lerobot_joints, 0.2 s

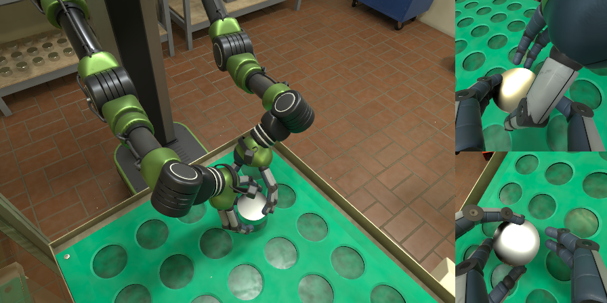R joints 2 67 36 57 -103 57, 830 -109 87, 37 38 -85, 56 -82 -12, 83, tips 0 -70 146, 12 30 147, -12 30 147. L joints -13 60 46 53 -98 41, 800 -98 88, 48 -53 -70, -81 -57 -12, 63, tips 0 21 145, 12 -54 147, -12 -63 147. Torso joints 531. Camera 1059 -354 726, -49 38 -78, 58 81 3
{"right_j1.pos": 2.4, "right_j2.pos": 66.7, "right_j3.pos": 35.8, "right_j4.pos": 56.7, "right_j5.pos": -103.2, "right_j6.pos": 56.8, "right_grip.pos": 66, "right_thumb_x.pos": 0.0, "right_thumb_y.pos": -69.9, "right_thumb_z.pos": 145.7, "right_index_x.pos": 11.5, "right_index_y.pos": 30.3, "right_index_z.pos": 146.9, "right_middle_x.pos": -11.5, "right_middle_y.pos": 29.9, "right_middle_z.pos": 147.0, "left_j1.pos": -13.5, "left_j2.pos": 60.3, "left_j3.pos": 46.4, "left_j4.pos": 52.9, "left_j5.pos": -98.3, "left_j6.pos": 41.4, "left_grip.pos": 50, "left_thumb_x.pos": 0.0, "left_thumb_y.pos": 21.2, "left_thumb_z.pos": 144.5, "left_index_x.pos": 11.5, "left_index_y.pos": -53.6, "left_index_z.pos": 147.4, "left_middle_x.pos": -11.5, "left_middle_y.pos": -63.2, "left_middle_z.pos": 146.9, "t1.pos": 531.2}

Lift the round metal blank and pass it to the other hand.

{"right_j1.pos": 2.5, "right_j2.pos": 66.6, "right_j3.pos": 36.0, "right_j4.pos": 56.7, "right_j5.pos": -103.3, "right_j6.pos": 56.9, "right_grip.pos": 61, "right_thumb_x.pos": 0.0, "right_thumb_y.pos": -70.9, "right_thumb_z.pos": 145.7, "right_index_x.pos": 11.5, "right_index_y.pos": 24.3, "right_index_z.pos": 146.9, "right_middle_x.pos": -11.5, "right_middle_y.pos": 23.9, "right_middle_z.pos": 147.0, "left_j1.pos": -13.5, "left_j2.pos": 60.2, "left_j3.pos": 46.9, "left_j4.pos": 52.8, "left_j5.pos": -98.4, "left_j6.pos": 41.5, "left_grip.pos": 37, "left_thumb_x.pos": 0.0, "left_thumb_y.pos": -2.3, "left_thumb_z.pos": 135.2, "left_index_x.pos": 11.5, "left_index_y.pos": -36.7, "left_index_z.pos": 146.9, "left_middle_x.pos": -11.5, "left_middle_y.pos": -32.0, "left_middle_z.pos": 148.0, "t1.pos": 531.4}
